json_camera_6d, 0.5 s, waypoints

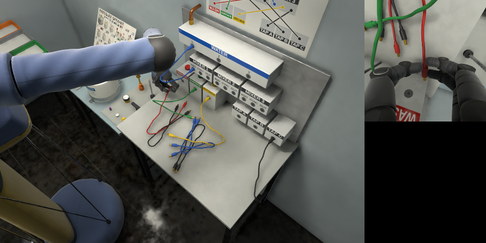R -73 -180 1512, 26 58 77, -83 -28 49, 6, tips 0 -17 159, 15 9 161, -15 15 161. Base. Camera 1961, -6 -60 -80
{"arm": {"position": [-0.073, -0.180, 1.512], "rotation": [-0.499, 0.764, -0.409, -0.825, -0.276, 0.493], "gripper": 0.006, "thumb": [0.000, -0.017, 0.159], "index": [0.015, 0.009, 0.161], "middle": [-0.015, 0.015, 0.161]}, "base": [0.000, 0.000, 0.000]}

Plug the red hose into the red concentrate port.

{"arm": {"position": [-0.047, -0.194, 1.507], "rotation": [-0.704, 0.642, -0.304, -0.648, -0.405, 0.645], "gripper": 0.000, "thumb": [0.000, -0.011, 0.156], "index": [0.015, 0.003, 0.158], "middle": [-0.015, 0.009, 0.158]}, "base": [-0.001, 0.001, 0.000]}
